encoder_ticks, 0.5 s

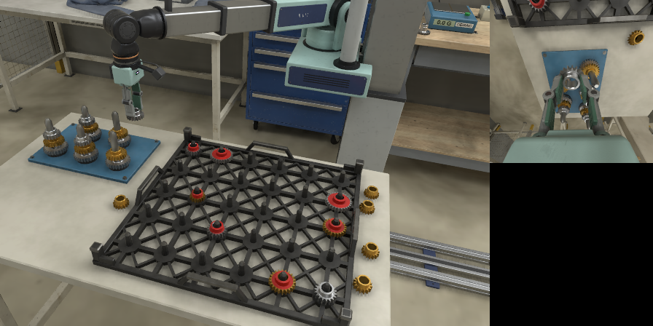R joints -54 95 156 156 0 -95 54, 504 621 182, -1 0 -100, 0 100 0, 30. Torso joints 655. Base. Camera -51 1482 736, 20 -77 -60, -96 -28 4
1436,3126,156,156,2050,967,2661,30,655,0,0,2048

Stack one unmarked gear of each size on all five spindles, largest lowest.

1517,3115,171,171,2047,979,2580,16,655,0,0,2048
